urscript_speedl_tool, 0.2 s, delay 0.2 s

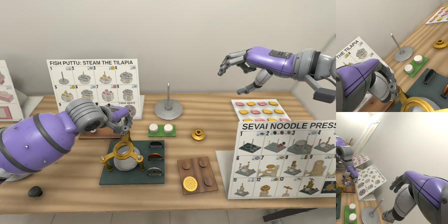R 183 258 350, -38 87 32, -66 -50 56, 60, tips 15 10 124, 24 85 125, 7 85 125, -10 40 66. L -168 484 346, 0 100 0, -26 0 -97, 20, tips 15 -31 124, 24 -65 125, 6 -66 125, -10 -43 56. Base. Head 0 48. Camera 620, 0 74 67, 100 0 0

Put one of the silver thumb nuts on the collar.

speedl(in_tool([0.000, 0.000, 0.000, 0.00, 0.00, 0.00]), a=5) # right
rq_move(97) # right
set_thumb([0.000, 0.000, 0.000]) # right
set_index([0.000, 0.000, 0.000]) # right
set_middle([0.000, 0.000, 0.000]) # right
set_ring([0.000, 0.000, 0.000]) # right
speedl(in_tool([-0.003, -0.001, 0.025, 0.00, 0.00, 0.00]), a=5) # left
rq_move(241) # left
set_thumb([0.000, 0.000, 0.000]) # left
set_index([0.000, 0.000, 0.000]) # left
set_middle([0.000, 0.000, 0.000]) # left
set_ring([0.000, 0.000, 0.000]) # left
set_base([0.000, 0.000, 0.00])
set_head([0.00, 0.00])
